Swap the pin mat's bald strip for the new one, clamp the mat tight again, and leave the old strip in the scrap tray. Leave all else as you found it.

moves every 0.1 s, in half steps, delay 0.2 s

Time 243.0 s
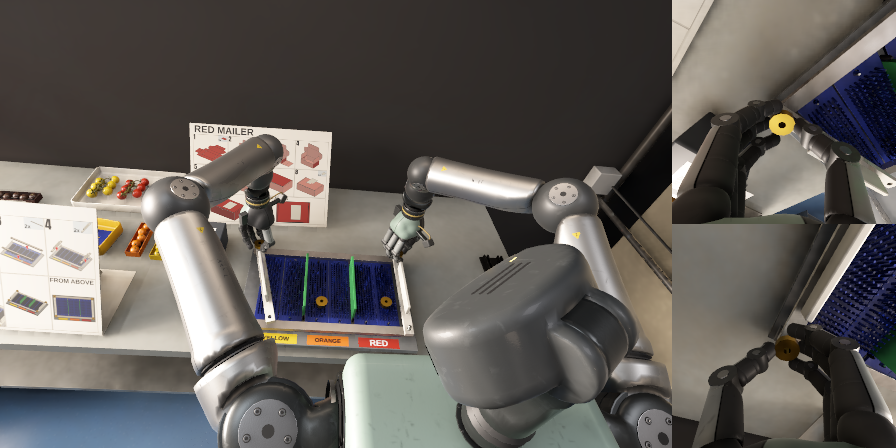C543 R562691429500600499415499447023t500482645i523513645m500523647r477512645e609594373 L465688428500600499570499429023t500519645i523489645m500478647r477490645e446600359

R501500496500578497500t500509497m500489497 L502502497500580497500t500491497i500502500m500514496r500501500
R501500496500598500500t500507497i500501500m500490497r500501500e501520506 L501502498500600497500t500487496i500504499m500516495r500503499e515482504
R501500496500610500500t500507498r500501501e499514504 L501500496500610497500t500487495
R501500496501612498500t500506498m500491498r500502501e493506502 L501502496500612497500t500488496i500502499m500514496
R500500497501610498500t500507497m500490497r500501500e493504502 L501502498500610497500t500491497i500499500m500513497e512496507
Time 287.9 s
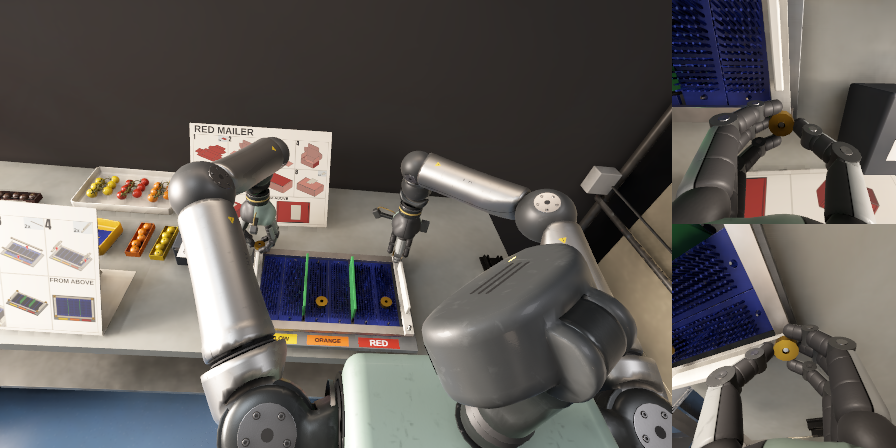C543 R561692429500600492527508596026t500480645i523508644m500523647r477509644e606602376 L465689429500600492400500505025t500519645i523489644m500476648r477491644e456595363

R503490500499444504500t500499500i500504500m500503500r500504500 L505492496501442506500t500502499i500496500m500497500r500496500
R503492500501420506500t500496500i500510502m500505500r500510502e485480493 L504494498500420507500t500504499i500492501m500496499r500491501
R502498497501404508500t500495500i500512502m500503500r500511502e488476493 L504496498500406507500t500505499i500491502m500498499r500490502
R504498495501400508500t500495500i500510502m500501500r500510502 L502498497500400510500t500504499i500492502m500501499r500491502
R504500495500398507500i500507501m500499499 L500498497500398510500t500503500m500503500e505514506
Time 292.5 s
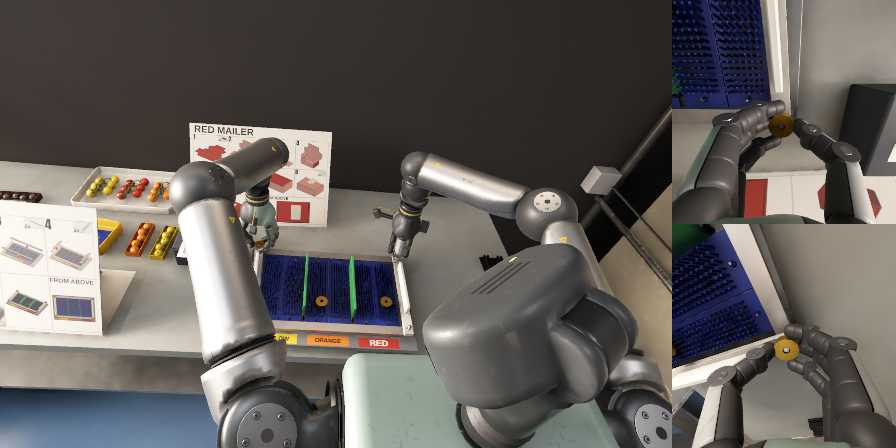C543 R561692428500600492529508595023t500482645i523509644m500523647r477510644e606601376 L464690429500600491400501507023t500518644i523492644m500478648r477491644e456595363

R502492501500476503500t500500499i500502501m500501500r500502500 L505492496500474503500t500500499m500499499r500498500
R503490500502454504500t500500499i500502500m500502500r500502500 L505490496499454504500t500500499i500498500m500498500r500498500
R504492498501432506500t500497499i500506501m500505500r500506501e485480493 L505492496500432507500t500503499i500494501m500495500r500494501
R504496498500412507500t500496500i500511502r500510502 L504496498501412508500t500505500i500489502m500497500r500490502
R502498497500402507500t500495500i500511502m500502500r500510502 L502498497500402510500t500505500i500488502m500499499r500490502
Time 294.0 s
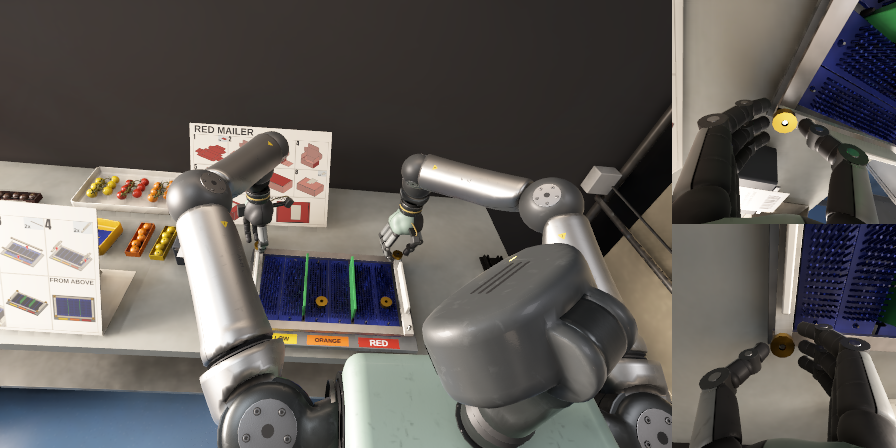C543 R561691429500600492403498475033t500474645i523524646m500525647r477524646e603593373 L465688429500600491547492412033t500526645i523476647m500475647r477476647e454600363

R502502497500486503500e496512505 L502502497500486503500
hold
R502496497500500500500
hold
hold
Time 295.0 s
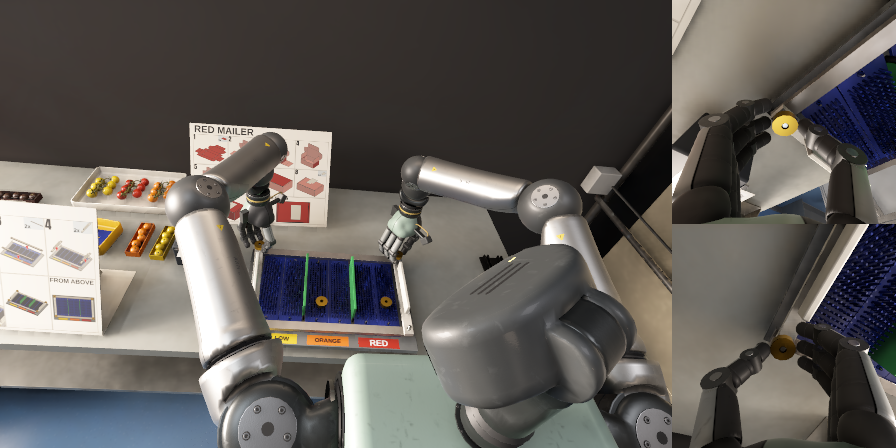C543 R561692429500600491416495446028t500476645i523521647m500521647r477522647e603595373 L465690429500600491571494430028t500524645i523479647m500478647r477479647e453602364

Rt500508497i500497499m500493498r500497499 Lt500486495i500506498m500509497r500507498
Rt500523490i500490496m500485495r500490496 Lt500472486i500513494m500518493r500513494
Rt500535481i500484493m500478492r500484493 Lt500462478i500517492m500523491r500517492
R502500497500506500500t500537478i500484493m500476490r500484493 L502498497501506498500m500524491
R502498497500514500500t500535479m500472488 L502496497500518497500t500466480m500527490
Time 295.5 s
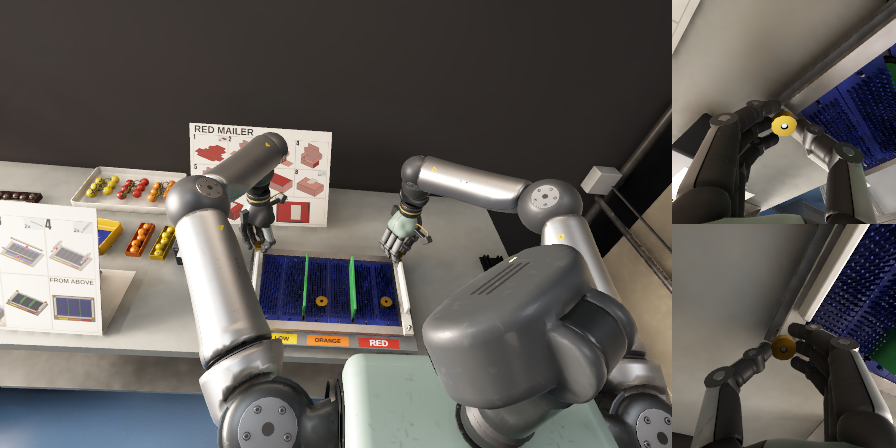C543 R562692429500600491416495447023t500479645i523512645m500520647r477513645e603595373 L465690429500600491571494430023t500520645i523490645m500480647r477490645e453602364

R501498496500528497500t500532481m500469487 L500498497501534496500t500469481i500503499m500530489e512490504
R499498494499544494500t500529484i500499500r500499500 L500498497500550493500t500470482m500531488r500501500
R498498493501546496500t500526486i500501501r500501501 L497498498499550494500t500472484i500500501r500499501
R498498493500534497500t500524487i500502502m500468488r500502502 L496496499498538496500t500474486i500499501
R498498493500524497500t500523488i500502501m500469488r500502501 L497496500500528497500t500475486i500498501m500531488r500498501
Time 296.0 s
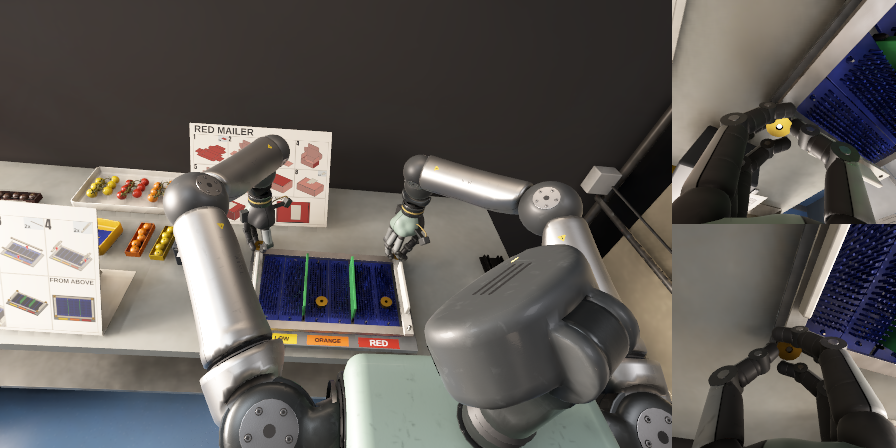C543 R563692430500600491408496460021t500486643i523497639m500524648r477497639e604597374 L466690428500600492557493418022t500515643i523503639m500476648r477503639e452600363

R500498497500490500500i500502501r500502501 L501500498502488501500m500532488
hold
L500498497t500474486i500501500m500533487r500501500
L500498497498502499500
R500498497
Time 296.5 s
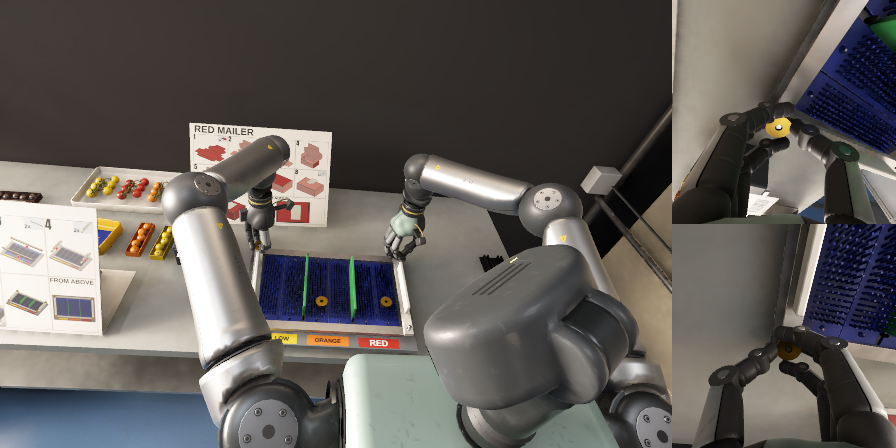C543 R563692429499600491404497473021t500485643i523499640m500524648r477500640e605597374 L466690428499600492545493411022t500514643i523501640m500475648r477501640e452600363

R498498496501506498500t500522489 L498498499498506499500t500477488r500500501
R496498495502516497500t500521490m500470489 L497498500500518497500t500478490i500499501m500532488r500499501
R496498495501528496500i500501501r500501501 L496498502499534494500t500479490i500498501m500531488r500498501
R498498493499542494500t500521490 L494498501499550494500t500480491m500530489
R498500493499546494500t500521491m500471490 L496498499499554494500t500481491i500497501m500529489r500497501
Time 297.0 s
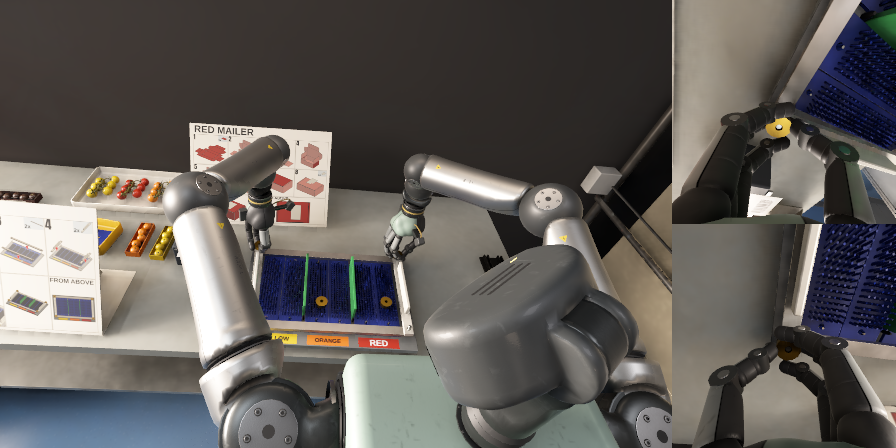C543 R563692429499600491403497477021t500485643i523499641m500524648r477500641e605598375 L466690428499600492541493409022t500514643i523502640m500475648r477502640e452600363

R501498498502488501500t500520491i500501501m500472490r500501501 L501500498500488500500m500528490
Ri500501500 L501500498500466503500
R500498497500490500500t500521490m500471490 Lt500480491m500529489r500501500
hold
hold
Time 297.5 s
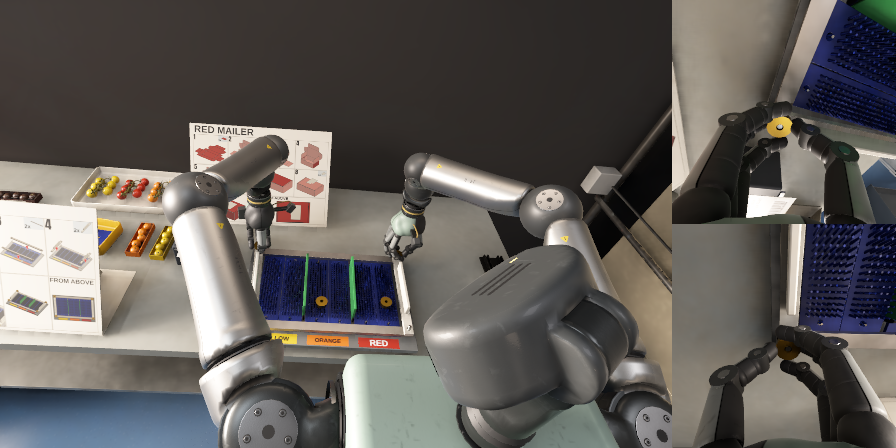C543 R563692429499600492401498488022t500484644i523501642m500523648r477501642e606598375 L466690428500600492527492404022t500516644i523499641m500476648r477499642e452600363

R501500496500512497500t500519492i500501501m500475492
R499500494500526497500t500517493i500502501m500476492r500502500 Lt500482492m500528490r500499501
R499500494501542496500t500515494m500477493r500502501 Lr500498501
R500502493499556494500t500515494i500502501m500478493r500503501e489504501 Lt500483493i500499501
R500502493499564494500t500514494i500502501 Lm500527490
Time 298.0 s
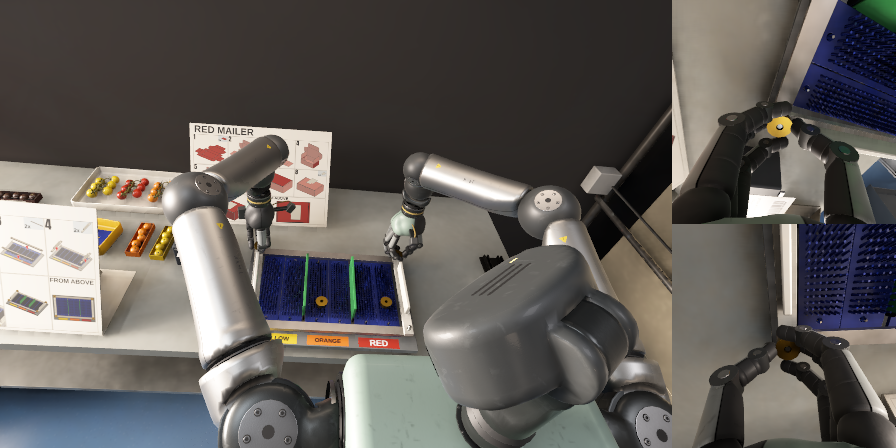C543 R563692429500600491400499495022t500484644i523501642m500523648r477501642e606599375 L466690428500600492527492404022t500516644i523499641m500476648r477500642e452600363

R499500494500564493500t500513495r500502501e490502500 Lt500484493
R499502494499550494500 Lr500499500
R499502494500532497500m500477493 Lt500485494i500499500m500526491
R501502496500524497500m500478493 Lr500499500
R501498498500492500500 L501498498500500500500
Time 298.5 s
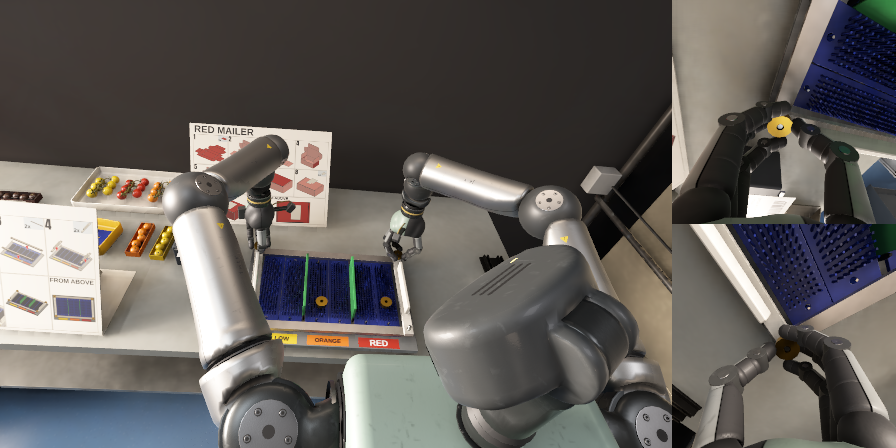C543 R562692429500600491412504547023t500483645i523504643m500523648r477505643e606599375 L466690428500600492527492404022t500516644i523498642m500476648r477498642e452600363

Ri500501501m500479494
Rm500477492
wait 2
Rt500508497m500487497 Lt500492497m500515496
R502500497500500500500t500501500m500499500 L501500496500502500500t500499500m500501500
R502500497500498500500t500499500m500501500 Lt500501500m500499500
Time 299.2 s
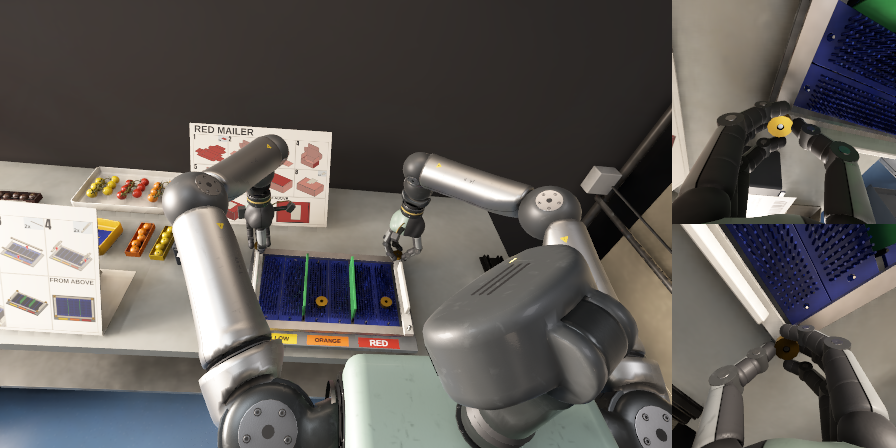C543 R562692429500600491412504548023t500482645i523505644m500523648r477505643e606599375 L466690428500600492527492404023t500516644i523497642m500476648r477497642e452600363

R502498497i500501500r500501500 L501496498500502500500i500499500r500499500
R501490496t500499500i500502500m500501500r500502500 L501482498500500500500t500501499i500498500m500500499r500498500
R501478496500504500500r500503500e486484495 L504464495i500497500r500497500e514478501
R501460496t500496499i500505500m500504499r500505500e486470489 L511450489500514500500t500504500i500495501m500496500r500495501e515460494
R502450491500496500500t500493499i500514502m500505499r500514502e486468489 L520450480502538501500t500508501i500485503m500494500r500485503e511458489
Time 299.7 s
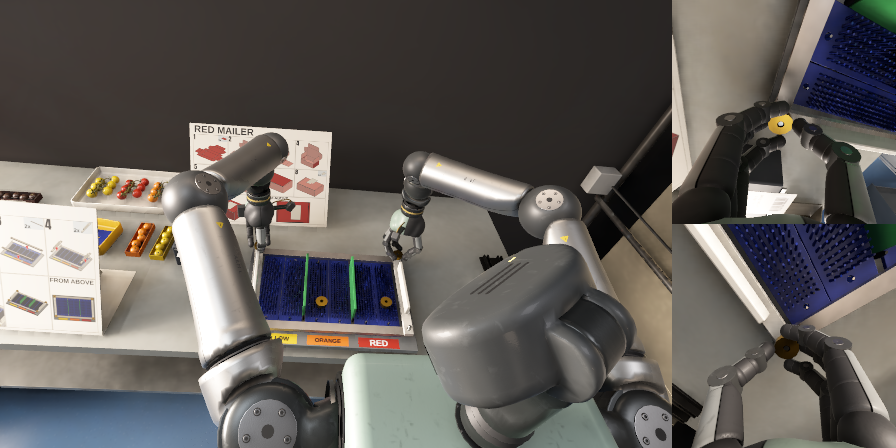C543 R562691429500600491412504547027t500480646i523506644m500525648r477506643e606599375 L465687428500600492526492404027t500518645i523496642m500474648r477496642e452599362

R499456484500484500500t500491499i500518502m500507498r500518502 L530466470503564500500t500510500i500481503m500494499r500481503e501462483
R497466478500472500500i500516502m500504499r500515503 L539484462501582498500t500507500i500483503m500497499r500483503
R493478467503456500500t500496500m500501499r500509501 L544494458501592498500m500500499
R489490459503444500500m500498500r500505501 L544498458501592498500t500502500i500495501m500502499r500495501
R488496453502436501500m500497500 L546498457501594498500m500503500
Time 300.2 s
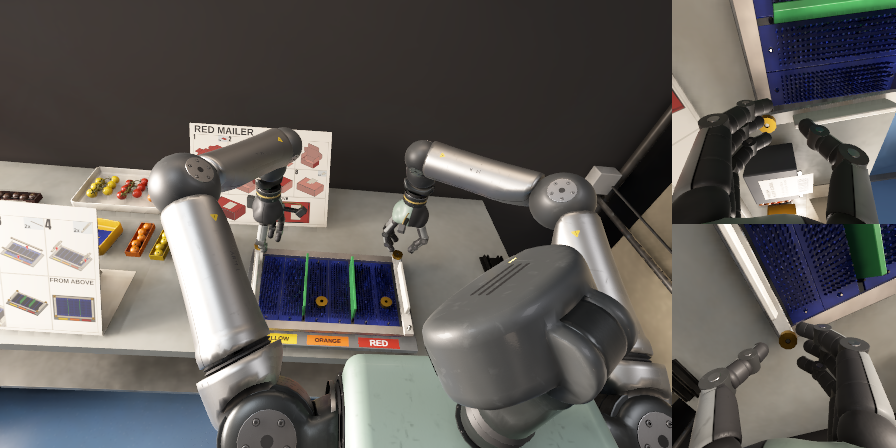C543 R561680425501600492406504533041t500472645i523524646m500531647r477524646e605590372 L473679421496600494473494404041t500527645i523477646m500469647r477477646e452588357

R488498453502434501500m500497500 L544496458500592497500m500503500r500498500
R486498452502432501500i500501500 L544498458500594497500i500499500
R486498452502432501500 L544498458500594497500
R486500452502434501500 L543498457498594496500m500501500
R488500453500434503500 L544498458498592496500e489504494
